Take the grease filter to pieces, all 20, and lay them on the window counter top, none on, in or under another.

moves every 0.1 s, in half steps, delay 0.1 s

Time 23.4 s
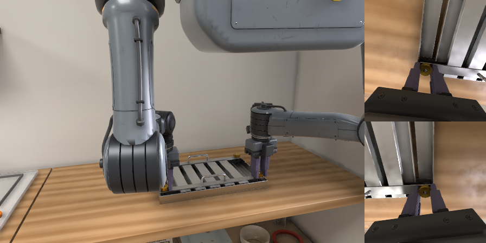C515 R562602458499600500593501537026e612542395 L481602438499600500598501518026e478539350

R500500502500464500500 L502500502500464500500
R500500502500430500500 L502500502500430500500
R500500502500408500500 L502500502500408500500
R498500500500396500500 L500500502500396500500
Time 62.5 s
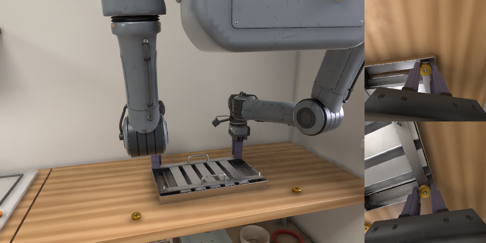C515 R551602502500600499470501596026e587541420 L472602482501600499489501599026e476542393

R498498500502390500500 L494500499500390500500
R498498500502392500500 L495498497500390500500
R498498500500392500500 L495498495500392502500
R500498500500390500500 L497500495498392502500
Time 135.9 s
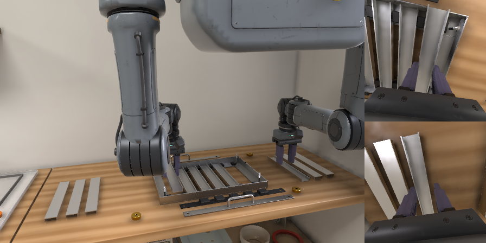C515 R591602489501600500403501477040e598544398 L484599463501600501403501477033e480544372

R395486473 L412492479
R392494470 L397500474
R395498475 L393502475
R395500475 L393506475
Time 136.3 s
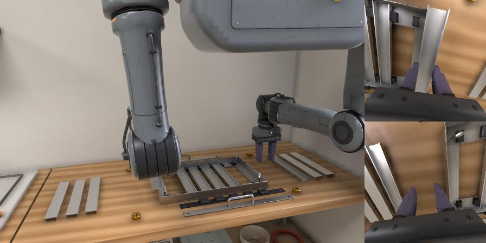C515 R568600484501600500403501477040e599544399 L464597458501600501403501477033e484543371

R394500471 L393510475
R394500471 L396516477
R399500474 L406522481
R414498479 L435534487
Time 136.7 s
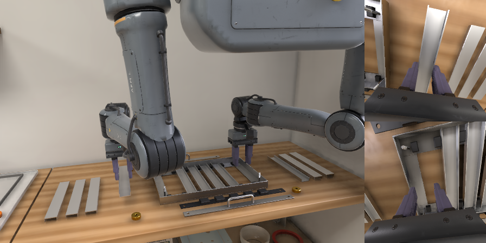C515 R545600477501600500403501477040e596544404 L441600453501600501403502477033e483544375

R436498483 L467540491
R467500489 L491528496
hold
L502500500
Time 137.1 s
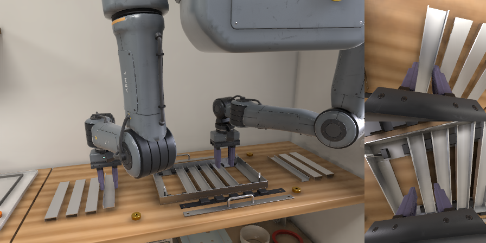C515 R534600474501600500403501477040e594544407 L434606451501600500403501477033e479544374

hold
R500502500 L500502500
R502514500 L500506500
R506526501 L500512500
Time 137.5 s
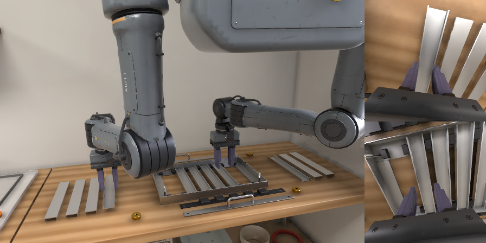C515 R534600474501600500403501477040e593544406 L434607451501600501403501477033e479544374

R504532499 L502516500
R500534498 L502516500
R498528500 L500512500
R500518502 L498508500
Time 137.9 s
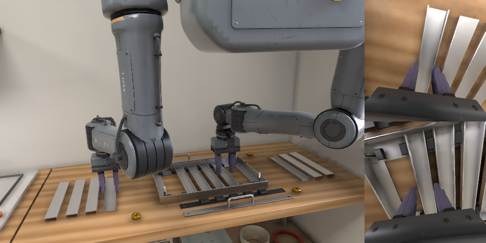C515 R534607474501600500403501477040e592543406 L435610452501600500403501477033e477544374

R502510502
L500508498
hold
R500498498500500500488 L500508498500500500514
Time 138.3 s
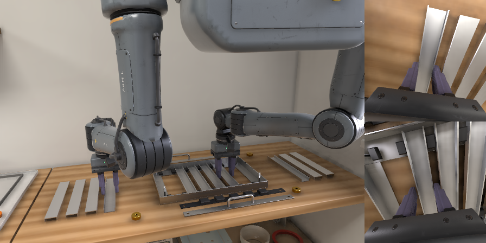C515 R534609475501600500403501477040e592543406 L435610452501600500403501477033e477544374

L500508498500500500507
R500500500
hold
hold
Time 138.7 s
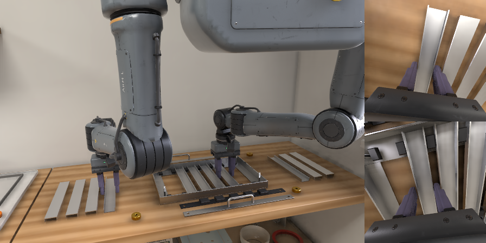C515 R534609474501600500403501477034e592544406 L435611451501600500403501477040e477544373

hold
R500496500500500500491 L502496500
R502474500 L502476500
R507452504 L508458502
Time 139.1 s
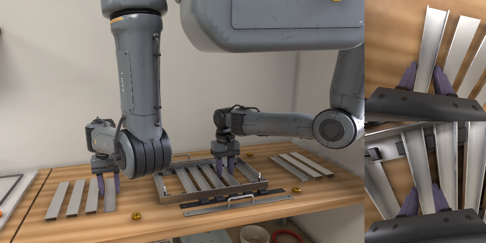C515 R534607474501600500403501477033e593544406 L435609451501600500403501477040e478544373

R527444509 L539456510
R549450512 L574466517
R574470517 L596480521
R591488522 L602492522
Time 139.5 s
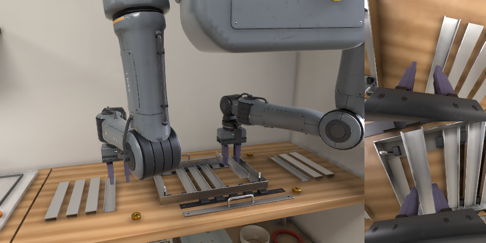C515 R545597477501600500403501477033e597544403 L449601454501600500403501477040e482543371

R599496526 L603498524
R599500524 L603502524
R599504524 L605502525
R601510524 L607500525
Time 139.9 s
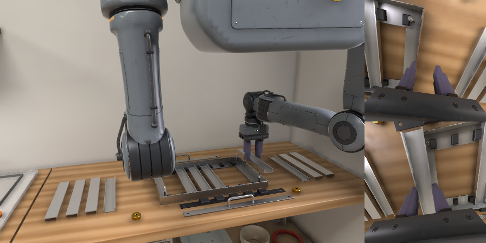C515 R567597482501600500403500477033e599544398 L472601460500600500403500477040e479543369

R595522523 L607498527
R580534520 L605498527
R548540514 L585498523
R519540506 L560498516
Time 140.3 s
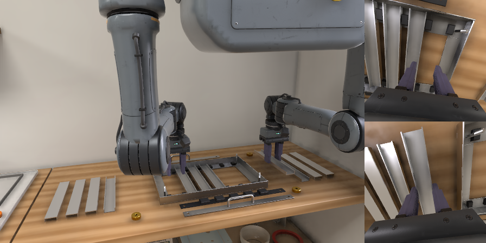C515 R584603486501600500403501477033e598544397 L494601465500600500403500477040e478544376

R504526501 L529500506
hold
L500500500
R498500500
hold
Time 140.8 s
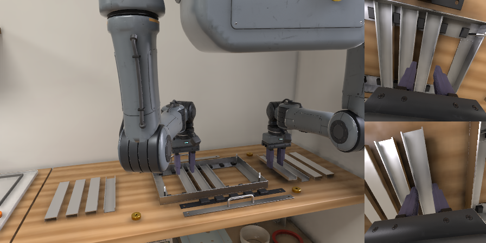C515 R584607487501600500403501477033e598544397 L498601466501600500403501477040e478544377

hold
R500504502 L500514500
R500510502 L502526502
R500514500 L502532502
R500514500 L502532502
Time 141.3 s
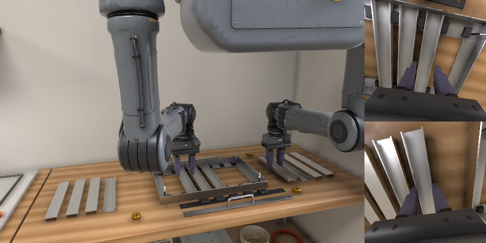C515 R584608487501600500403501477033e598544398 L498604466501600500403501477040e477544378

R500510500 L502526500
R502506502 L502516500
R502504500 L500508500
hold
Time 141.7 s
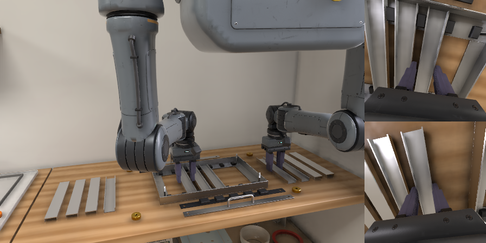C515 R584610487501600500403501477033e598544398 L498609466501600500403501477040e477544378

L500500500
R500502498500500500514 L502500500500500500488
R500502500500500500507
hold
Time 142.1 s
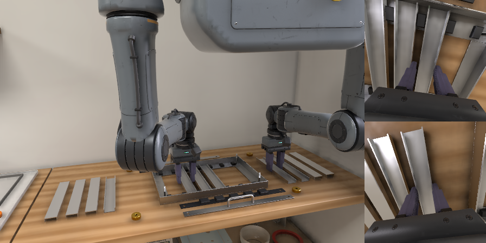C515 R584610487501600500403501477033e598544398 L499610466501600500403501477040e477544379

hold
hold
hold
R500496500 L500496498
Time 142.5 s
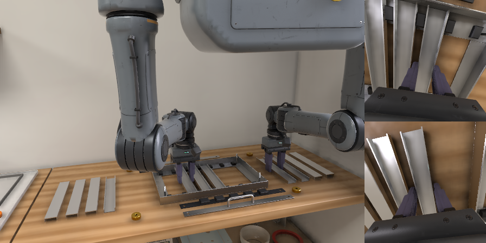C515 R584611487501600500403501477040e598544398 L498610466501600500403501477033e476544379

R498476500 L501472496500500498492
R490454498 L495448495
R465452491 L475444491
R436464483 L450454486500500502500
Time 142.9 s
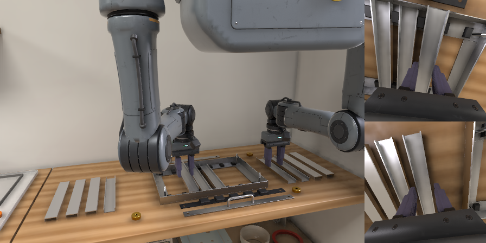C515 R581603486501600500403501477040e599544397 L496601465502600501403502477033e479544376

R411480478 L424470483
R396488477 L408486480
R391496474 L404496479
R393500473 L403498477e518498489
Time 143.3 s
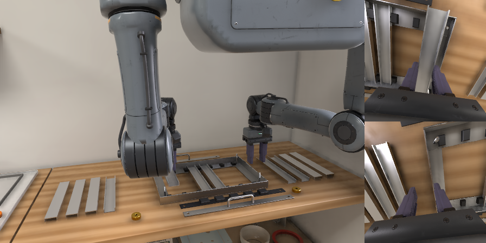C515 R562599482501600500403501477040e600544399 L480596462501600501403501477033e480544371

R397500476 L399500476e519498498
R399502474 L401504476e510498502
R399504474500498502500 L406516479
R403502475 L418530482
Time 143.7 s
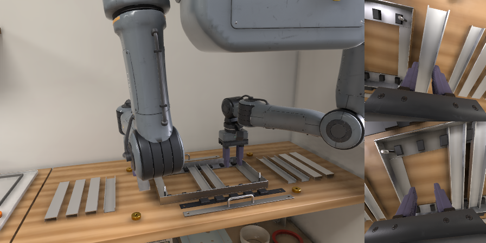C515 R536600475501600500403501476040e595543406 L456598456501600501403501477033e484543370

R418498480 L449542490
R440498484 L478546496
R469498492 L494530501
R490500498
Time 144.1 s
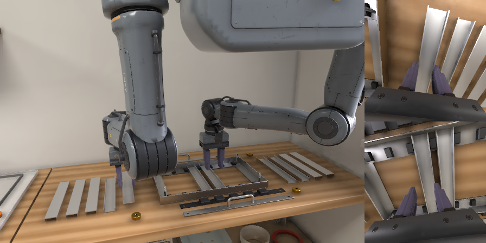C515 R523600472501600500403501476040e589543410 L448606454501600500403501477033e480543371

hold
L500498500
R500502500 L500500498
R498512500 L500508500
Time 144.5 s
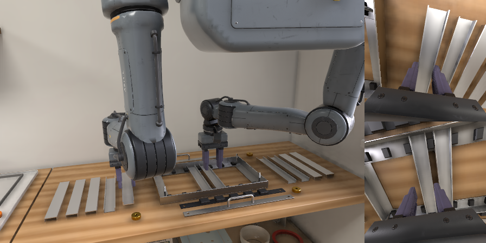C515 R523600472501600500403501476040e588543410 L448606454501600501403501477033e480543370

R496524497 L500516500
R496532497 L496516499
R496532497 L498516500
R500528498 L500512500
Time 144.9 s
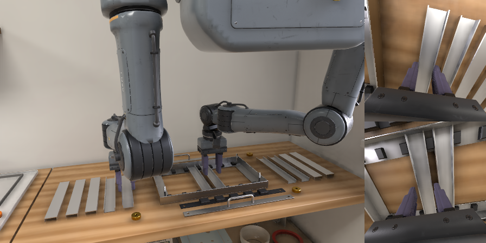C515 R522606471501600500403501476040e587543409 L448610454501600501403501477033e478543370

R502522500 L500508500
R502512500
hold
R500500500
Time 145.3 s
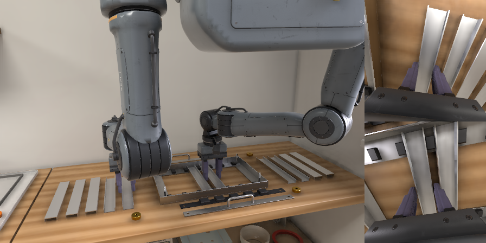C515 R522609471501600500403501476040e587542409 L448611454501600500403501477033e478543370

R500500500500500500488 L500506500500502500515
L500506500500502500507
hold
hold
hold
